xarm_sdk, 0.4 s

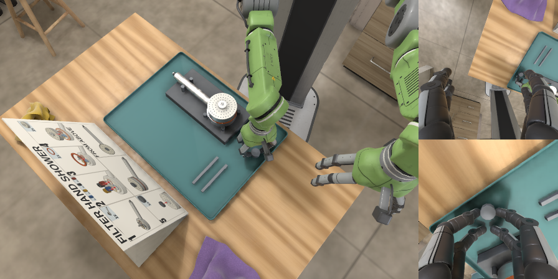R 511 -26 19, 0 0 -100, 61 -79 0, 24, tips 18 -20 147, 18 20 147, -18 11 146, -18 -11 146. L 632 189 294, 0 0 -100, 0 -100 0, 126, tips 18 74 147, 18 -74 147, -18 -74 147, -18 74 147. Base. Camera 869 -19 887, -35 -15 -92, -37 93 -1
right.set_servo_cartesian([511.0, -25.5, 19.3, -179.9, 0.1, 37.4])
right.set_gripper_position(162)
right.move_thumb(18.4, -20.0, 146.6)
right.move_index(18.4, 20.1, 147.0)
right.move_middle(-18.4, 10.7, 146.4)
right.move_ring(-18.4, -11.0, 146.4)
left.set_servo_cartesian([632.4, 188.9, 294.0, -180.0, 0.1, 0.0])
left.set_gripper_position(850)
left.move_thumb(18.4, 74.0, 146.6)
left.move_index(18.4, -74.1, 146.5)
left.move_middle(-18.4, -74.1, 146.5)
left.move_ring(-18.4, 74.1, 146.5)
base.move(0.0, 0.0, 0.0)

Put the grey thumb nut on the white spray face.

right.set_servo_cartesian([509.8, -26.3, 26.3, -179.8, 0.1, 37.4])
right.set_gripper_position(44)
right.move_thumb(18.4, -1.6, 139.6)
right.move_index(18.4, -6.2, 135.9)
right.move_middle(-18.4, -8.7, 135.5)
right.move_ring(-18.4, 8.4, 135.5)
left.set_servo_cartesian([632.5, 188.9, 294.0, -180.0, 0.0, 0.0])
base.move(0.0, 0.1, 0.0)
